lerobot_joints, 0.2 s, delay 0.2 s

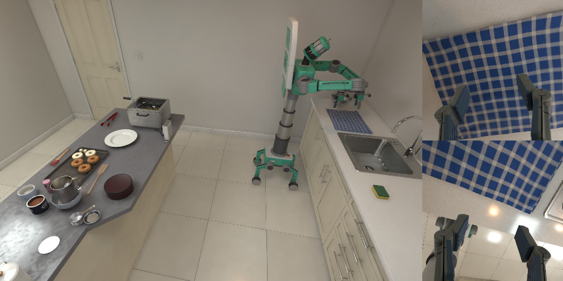R joints 104 17 67 111 -86 -75 82, 415 -80 157, 4 -12 -99, 15 -98 12, 66. L joints 97 3 64 60 -79 -66 56, 644 40 142, 16 0 -99, 0 -100 0, 67. Torso joints 486. Base. Camera -424 -2171 1107, -15 80 -58, 98 19 1
{"right_j1.pos": 103.6, "right_j2.pos": 16.9, "right_j3.pos": 66.9, "right_j4.pos": 110.7, "right_j5.pos": -86.4, "right_j6.pos": -74.6, "right_j7.pos": 82.2, "right_grip.pos": 57, "left_j1.pos": 96.6, "left_j2.pos": 2.9, "left_j3.pos": 64.2, "left_j4.pos": 60.3, "left_j5.pos": -79.2, "left_j6.pos": -66.2, "left_j7.pos": 55.8, "left_grip.pos": 58, "t1.pos": 485.6, "forward.pos": 0.0, "left.pos": 0.0, "turn_left.pos": 0.0}

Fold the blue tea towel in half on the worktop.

{"right_j1.pos": 102.4, "right_j2.pos": 14.4, "right_j3.pos": 70.8, "right_j4.pos": 107.6, "right_j5.pos": -83.3, "right_j6.pos": -71.4, "right_j7.pos": 89.8, "right_grip.pos": 57, "left_j1.pos": 90.2, "left_j2.pos": -11.9, "left_j3.pos": 66.0, "left_j4.pos": 31.9, "left_j5.pos": -77.5, "left_j6.pos": -69.1, "left_j7.pos": 43.9, "left_grip.pos": 58, "t1.pos": 485.6, "forward.pos": 0.0, "left.pos": 0.2, "turn_left.pos": 0.0}
